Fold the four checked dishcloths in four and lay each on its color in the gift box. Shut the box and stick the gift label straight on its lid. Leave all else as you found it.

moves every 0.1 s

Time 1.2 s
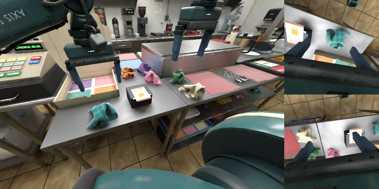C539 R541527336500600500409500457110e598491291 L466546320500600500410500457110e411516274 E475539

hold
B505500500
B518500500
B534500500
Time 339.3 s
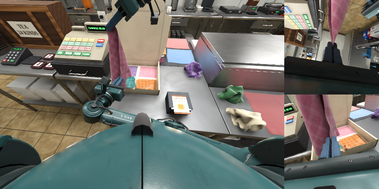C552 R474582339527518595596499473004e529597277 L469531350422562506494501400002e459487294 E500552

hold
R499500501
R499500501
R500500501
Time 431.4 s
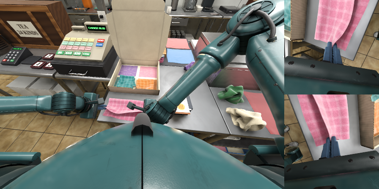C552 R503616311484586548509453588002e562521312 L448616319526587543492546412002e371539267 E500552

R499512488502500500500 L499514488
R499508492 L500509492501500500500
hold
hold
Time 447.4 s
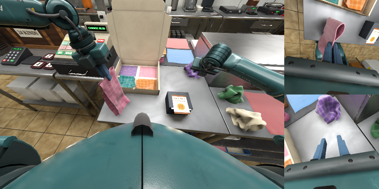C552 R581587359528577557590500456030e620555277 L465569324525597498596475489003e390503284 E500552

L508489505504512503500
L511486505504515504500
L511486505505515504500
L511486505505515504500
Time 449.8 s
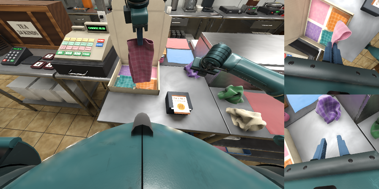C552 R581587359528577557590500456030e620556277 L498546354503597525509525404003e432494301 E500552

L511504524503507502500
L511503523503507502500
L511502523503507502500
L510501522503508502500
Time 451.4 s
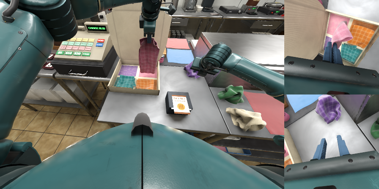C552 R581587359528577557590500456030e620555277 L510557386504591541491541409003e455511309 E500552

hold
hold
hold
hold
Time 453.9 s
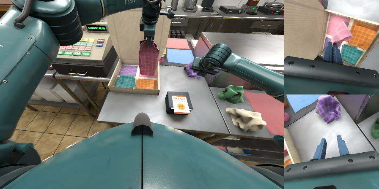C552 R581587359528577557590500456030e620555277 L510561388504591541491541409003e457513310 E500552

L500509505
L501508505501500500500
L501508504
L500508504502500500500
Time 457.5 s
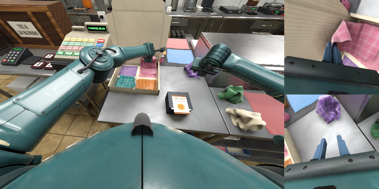C552 R581587359528577557590500456030e620556277 L513592416509556582495583444003e466543311 E500552

hold
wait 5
L500505494495500500500
L499510489491500500500
L498511487489500501500
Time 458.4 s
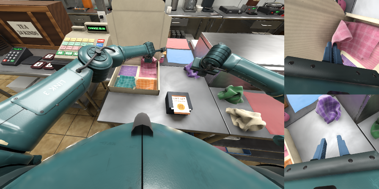C552 R581587359528577557590500456030e620556277 L513594413509561579495579439003e465542311 E500552

L498512487489500501500
L499511488491500501500
L499510490493500501500
L499509491494500501500
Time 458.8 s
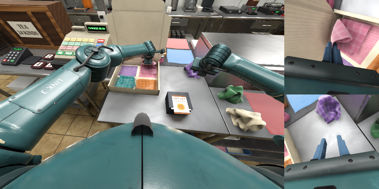C552 R581587359528577557590500456030e620556277 L512599408508571570493570429003e464542311 E500552

L499509492494500501500
L499509492494500500500
L500510491495500500500
L499510491495500501500
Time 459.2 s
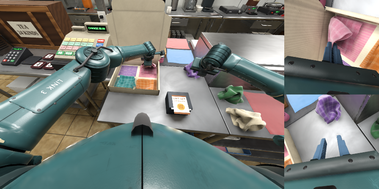C552 R581587359528577557590500456030e620556277 L512603405507577564493564423003e463543312 E500552

L499509491495500501500
L500506494
hold
hold
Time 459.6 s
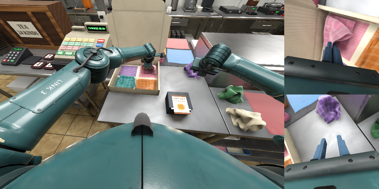C552 R581587359528577557590500456030e620556277 L512606402506580560492561421003e463544312 E500552

hold
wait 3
Re500501501 L500499500e498502501
R500499500 Le497503501
Re500506502 Le497503501
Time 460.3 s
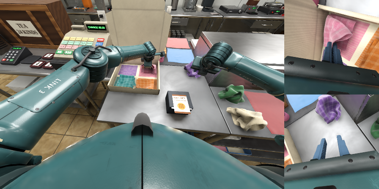C552 R581585359528577557590500456030e620554277 L512603402506580560492561421003e462542312 E500552

Re500508502 Le497503501
Re499510502 Le497505501
Re499511503 L500499500e497506501
Re499513504 Le496507501
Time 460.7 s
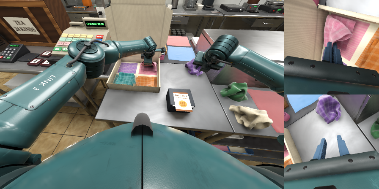C552 R581579359528577557590500456030e620552278 L512597402506580560492561421003e461538312 E500552

Re499514504 Le496508501
Re499513504 Le497508501
Re498513505 Le498509500
Re498514505 L499500500499500500500e498510500
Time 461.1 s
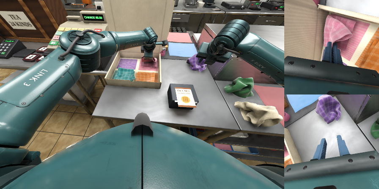C552 R581570359528577557590500456030e620549280 L512588402506580560492560421003e460532313 E500552

Re498513505 Le498510500
Re498513505 L500500500e499510500
Re498512504 Le500509499
Re498510504 Le500508499
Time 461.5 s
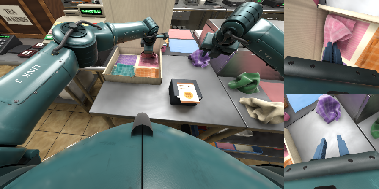C552 R581562359528577557590500456030e619546282 L512580402506580560492560420003e459529313 E500552

R500501500e498509504 Le500507499
Re499507503 Le500506499
L500501500
hold
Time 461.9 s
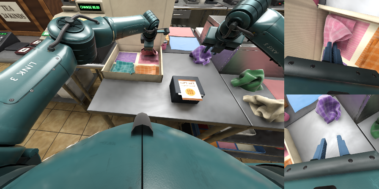C552 R581558359528577557590500456030e618545283 L512576402507580560492560420003e459527312 E500552

hold
hold
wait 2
L500504499
L501508498499500500500
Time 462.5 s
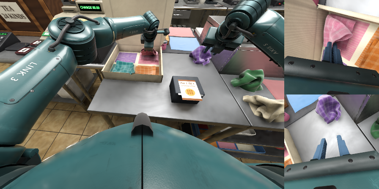C552 R581558359528577557590500456030e618545283 L512576402507580560492560420003e459527312 E500552

L500511498498500500500
L501511497
L501510497498500500500
L501510498
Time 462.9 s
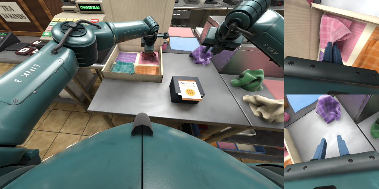C552 R581558359528577557590500456030e618545283 L512581401506581558492558419003e459529313 E500552

L501510500
L500509502
L501509502
L501510502
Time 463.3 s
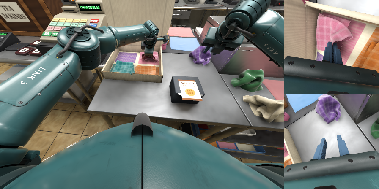C552 R581558359528577557590500456030e618545283 L512585401507582557492558419003e461532312 E500552

L501510503
L501510503
hold
L500502501
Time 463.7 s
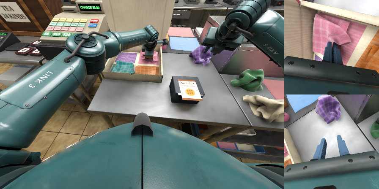C552 R581558359528577557590500456030e618545283 L513589402507582557492558419003e463535312 E500552

hold
hold
hold
L499504500
L499507501
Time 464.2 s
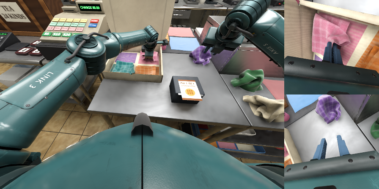C552 R581558359528577557590500456030e618545283 L513590403507582557492558419003e463536312 E500552

L499508501
L500507501
hold
L501503500
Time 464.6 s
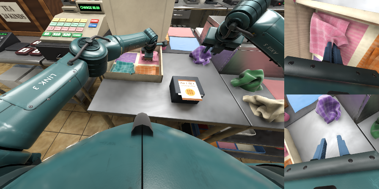C552 R581558359528577557590500456030e618545283 L512592403507581558492558419003e464537312 E500552

hold
hold
L500502499
hold
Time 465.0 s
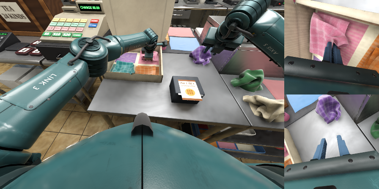C552 R581558359528577557590500456030e618545283 L512592403506581558492558419003e464537312 E500552

L500502497
L500502494
L499502492
L499502491
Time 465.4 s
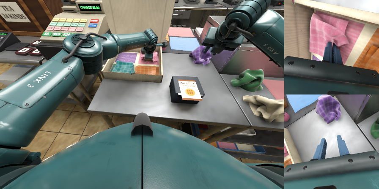C552 R581558359528577557590500456030e618545283 L512592401507581558492558419003e461536313 E500552

L499503491
L498503492
L498503492
L498503492
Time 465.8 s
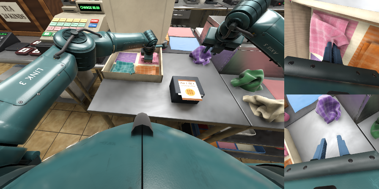C552 R581558359528577557590500456030e618545283 L512592398507581558492559419003e457533313 E500552

L499503494
hold
hold
L500498498
L500494497
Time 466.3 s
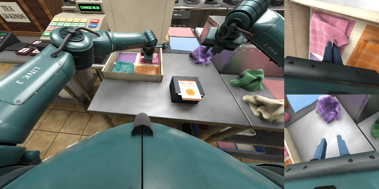C552 R581558359528577557590500456030e618545283 L512591397507581558492558419003e455532314 E500552

L500494498
hold
hold
hold
L500500500500500500514
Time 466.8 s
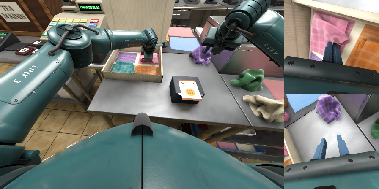C552 R581558359528577557590500456030e618545283 L512590396506582557492558419003e455531314 E500552

L500500500500500500513
hold
hold
hold
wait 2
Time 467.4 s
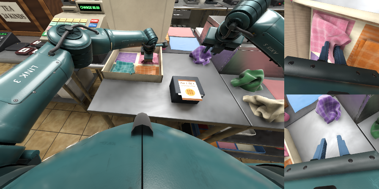C552 R581558359528577557590500456030e618545283 L512590396506582557492558419016e455531314 E500552

L500498495501500500500
L499496489503500500500
L498495487504500500500
L498494488503500500505
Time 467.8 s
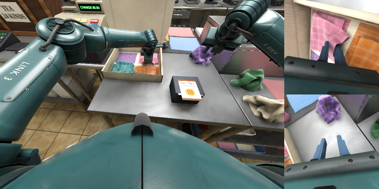C552 R581558359528577557590500456030e618545283 L511588392507579560492561421016e451527314 E500552

L497492489
L497490490
L497489491500500500497
L497489490
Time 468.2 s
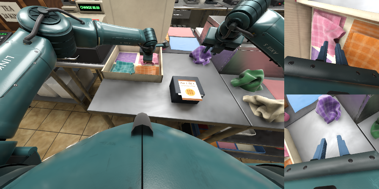C552 R581558359528577557590500456030e618545283 L510585389507579561492562422021e446523313 E500552

L497488490
L496488490
L495488490
L492488491499500500500
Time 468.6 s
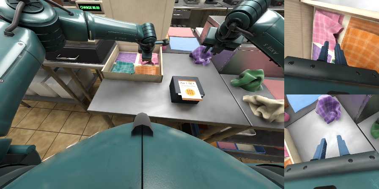C552 R581558359528577557590500456030e618545283 L508579384507579561492562422018e442518312 E500552

L491489492498500500500
L490489493498500500505
L491489492
L491488492499500500500
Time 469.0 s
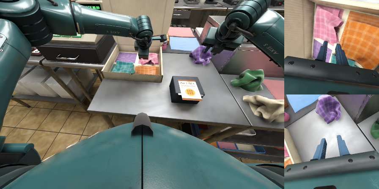C552 R581558359528577557590500456030e618545283 L504574380507580560492560421023e437514311 E500552

L492489491498500500497
L491488491
L491488491498500500500
L491488492
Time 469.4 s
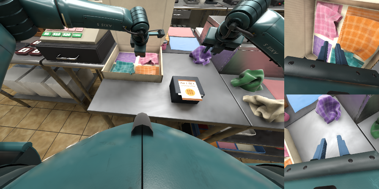C552 R581558359528577557590500456030e618545283 L500569376507581558492558419020e431510309 E500552

L491488492499500500500
L491489492498499501500
L491489492
L492490492499500500500
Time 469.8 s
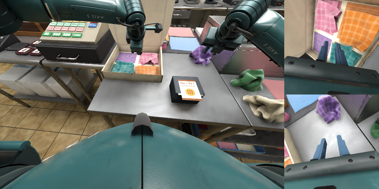C552 R581558359528577557590500456030e618545283 L496564373506582556492557418020e427507307 E500552

L495494495
L498498499
hold
hold
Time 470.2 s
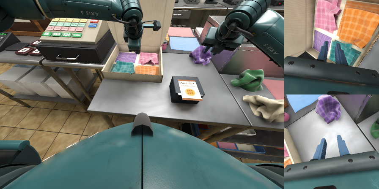C552 R581558359528577557590500456030e618545283 L495562371506583556492556418020e425506306 E500552

L500502499496494497530
L500504498492488494500
L501504498491485493500
L501504498492485493500
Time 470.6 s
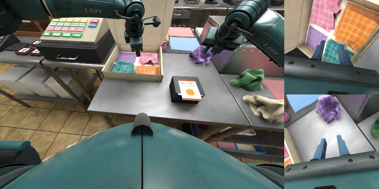C552 R581558359528577557590500456030e618545283 L495564371504588548512547413042e427508307 E500552

L501504498492485493500
L501504498491486493500
L501504498491486493500
L500505497491485493500
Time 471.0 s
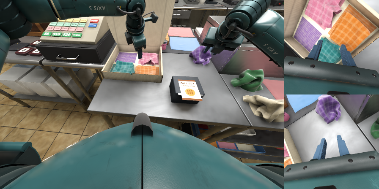C552 R581558359528577557590500456030e618545283 L495566370505593537535533412050e430510309 E500552

L500505497492485493500
L501504498492486494500
L501504498492486494500e506502501
L501504498491485493500
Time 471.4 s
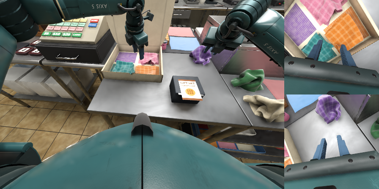C552 R581557359528577557590500456030e618545283 L495567369507596526557518420050e431511310 E500552

L501503498491485493500
L501503498492485493500
L502504498492486493500
L502503498492486493500
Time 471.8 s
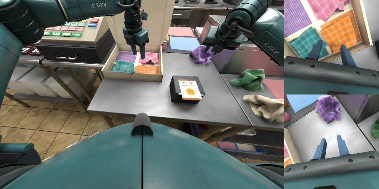C552 R581557359528577557590500456030e618545283 L496568368513598515574501433050e432514311 E500552

L502503498491485493500
L501504498491485493510
L501511498492486493500
L500518499492486493500
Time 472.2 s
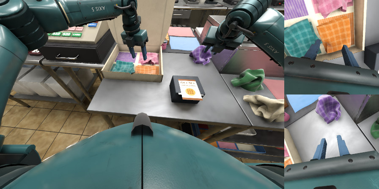C552 R581557359528577557590500456030e618545283 L497572367521598506586485452060e431517312 E500552

L500521498492486493500
L501521498492486493500
L501520498492486493500
L499520499492486494500
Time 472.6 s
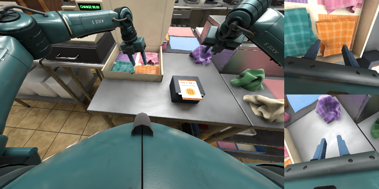C552 R581557359528577557590500456030e618545283 L497581366530595500592471474060e429524312 E500552

L499520499492486494500
L500519499492487494500
L499512499495492496500
hold
